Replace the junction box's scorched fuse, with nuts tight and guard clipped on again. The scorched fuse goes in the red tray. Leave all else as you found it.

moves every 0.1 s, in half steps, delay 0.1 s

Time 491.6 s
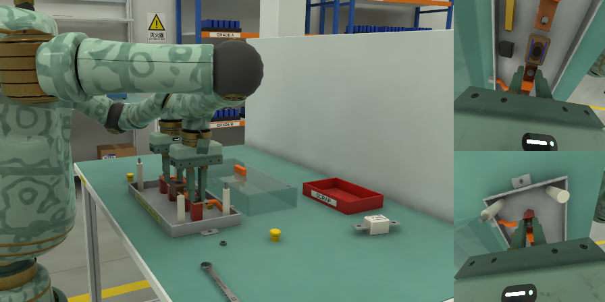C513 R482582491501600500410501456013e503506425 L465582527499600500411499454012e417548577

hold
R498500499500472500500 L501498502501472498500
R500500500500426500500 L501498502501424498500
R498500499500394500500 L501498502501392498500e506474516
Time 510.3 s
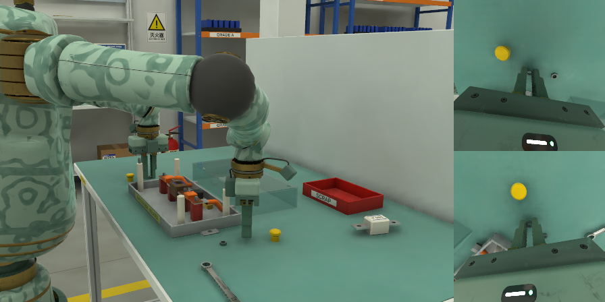C513 R510594467500600501495501400013e498510401 L440594572499600499589501546012e378528608

L498504499
R498502499
hold
hold
R500498500500500500515 L498500499500500500514
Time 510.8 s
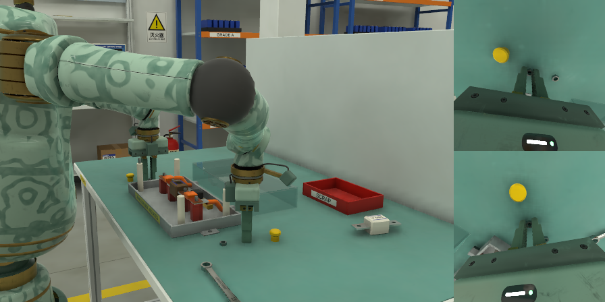C513 R511596467500600501495501400013e498512401 L440595572500600499589501546012e378529607

R500498500500500500510 L498500499500500500510
hold
R498500499
R498496499 L500494500
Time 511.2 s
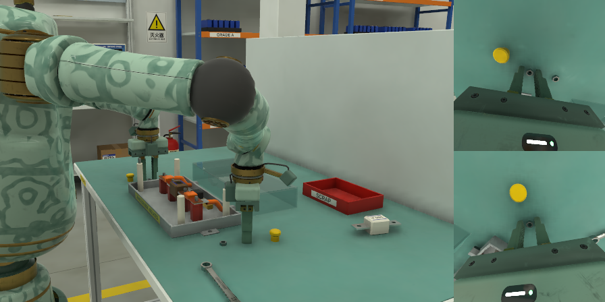C513 R511596467500600501495501400023e498512401 L440595572500600499589501546022e378529607

R498472499 L500472500
R500442500 L498444499
R498408501500502500500 L499412498
R490388508500508500520e496438491 L503392490500500500520
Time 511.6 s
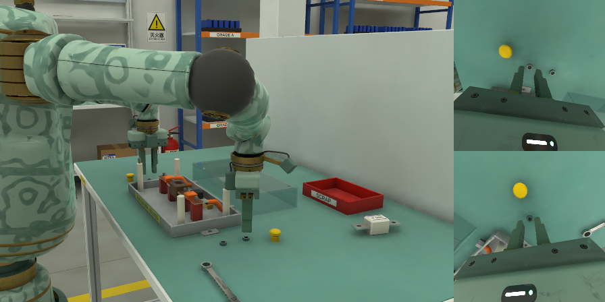C513 R511587467500600501494501400023e498509400 L440587572500600499589500546022e378526608

R468398527500528500500e501436511 L518396463
R446422550499548502500e509444544 L534416434
R427458572499566502500e515448570 L547450413
R416484586499578502500e516458597 L553480398
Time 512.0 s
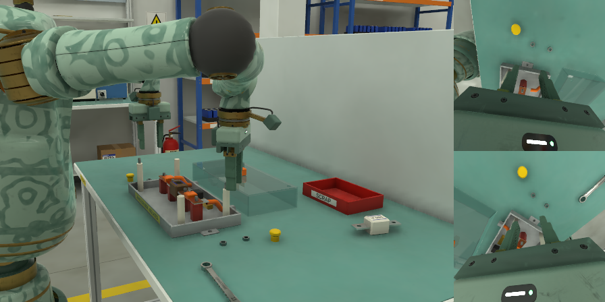C513 R502567475501600502468502405043e498496402 L445566562500600500589500546042e387516609

R408496590499584502500 L557496391
R411502588499582502500 L557502393
R427516572499566502500 L543518414
R448530550502546501500 L528534441e546534460
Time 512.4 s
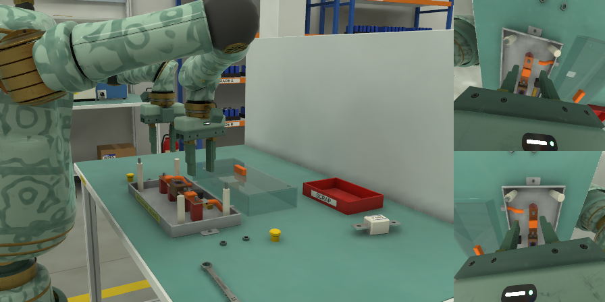C513 R482568496501600500416501445043e500486431 L458567538499600500589501546042e415515596

R470540527502524501500 L514542469
R489542512502508501500 L505540489
R497530503 L501528498
R500514500 L501514498
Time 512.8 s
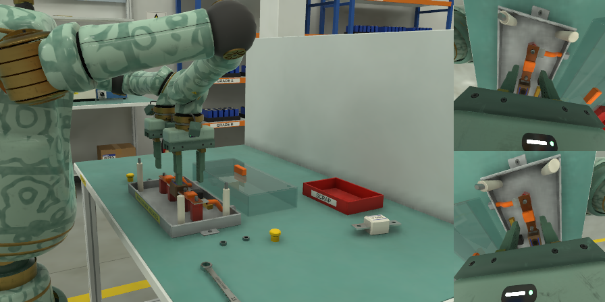C513 R478575499501600500411501455043e500489438 L460574534499600500589501546042e418521592

hold
L498502499
hold
hold
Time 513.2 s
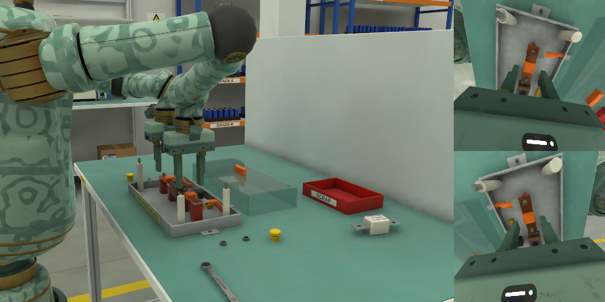C513 R478576499501600501411501455043e501491438 L460576534500600499589501546042e417522592

hold
R501512498 L501512498
R501524498498502501500 L499524498
R501526498 L498528499501500498500
R499522498500500500500 L500524500
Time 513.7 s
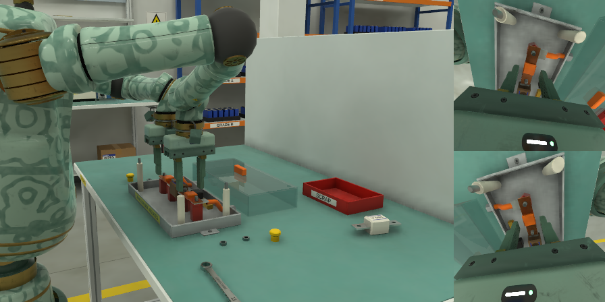C513 R478580499500600500411500455043e501494438 L460579533500600499589500546042e417525592

R499516498 L499516498
R501510498 L499510498
hold
hold
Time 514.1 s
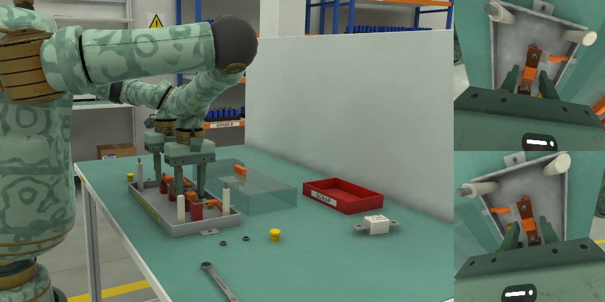C513 R478583499501600500411500455043e501496439 L460583533501600500589500546042e416527591

R498498499500500500460 L500498500500500500460
R498498499500500500460 L500498500502500501460
R500500500500500500475 L500500500502500501475
L500500500500500500500
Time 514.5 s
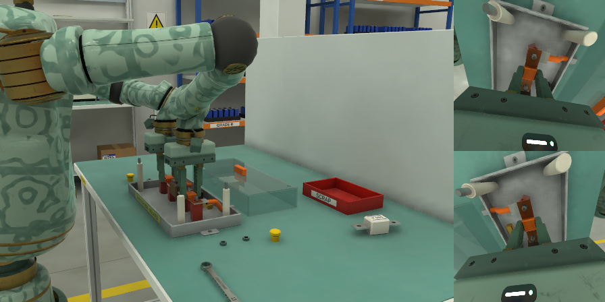C513 R478583499500600500411500455026e501496439 L460583533500600500589500546025e416527591

R500498500 L498498499
R500490500 L498490499
R500480500 L498480499
R498472499 L498472499
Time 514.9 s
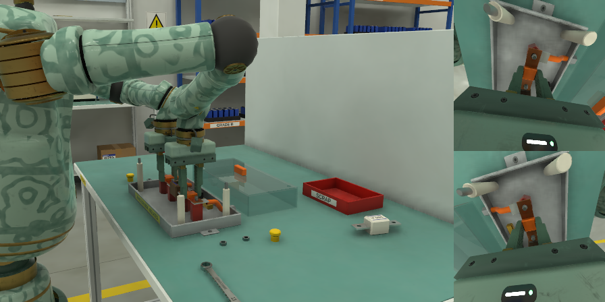C513 R478582499500600500411500455025e501495438 L460582533500600500589500546025e417527591

R500468500 L498468499
R500472500 L498472499
R498480499 L500478500
R498488499 L500488500
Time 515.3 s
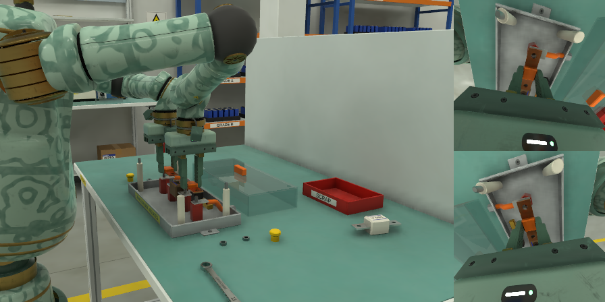C513 R479576499500600500411500455025e501491437 L460576533501600500589499546025e417522592

hold
hold
R501474498 L498474499
R504450493 L497452505
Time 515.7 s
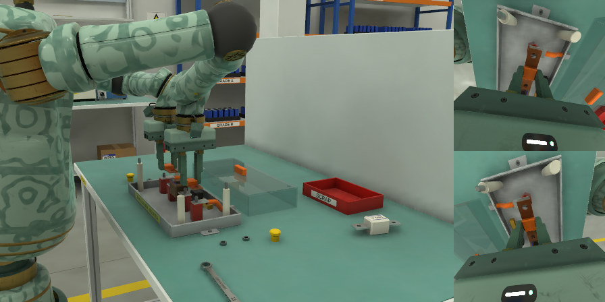C513 R478575499500600500411500455025e500490437 L460575533500600500589500546025e418521592

R518452470 L486454531e477474525
R536470441 L476470562
R550486420 L464486590
R560496406 L456496606
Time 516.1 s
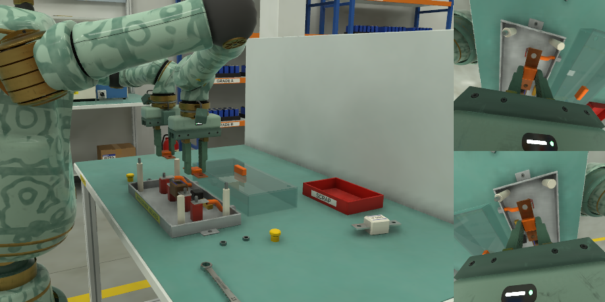C513 R483566492500600500411501455025e500485427 L457566541501600500589499546025e412516598

R564502399 L451502609
R566504397e476516393 L453502610
R566504399 L454500612
R565504401499498498500 L454500612
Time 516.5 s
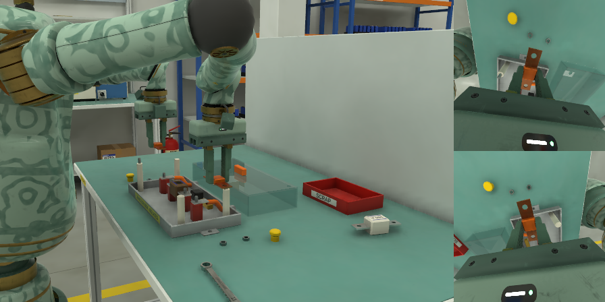C513 R497566471500600501411500455025e497489402 L447566564501600499589500546025e390515608

R562508405 L455506608
R556516413 L460514599500500500500
R539534436 L469532571
R523550460 L481548541
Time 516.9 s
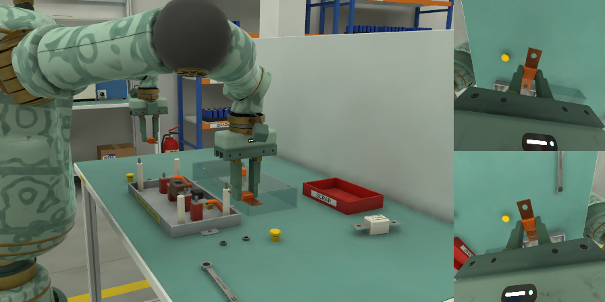C513 R510568450501600501411501454025e489495383 L438567588501600499589500546025e369514611

R511558480 L493556519
R504560493 L498560506
R501560498 L499562498
R498560499e511518515 L499560498
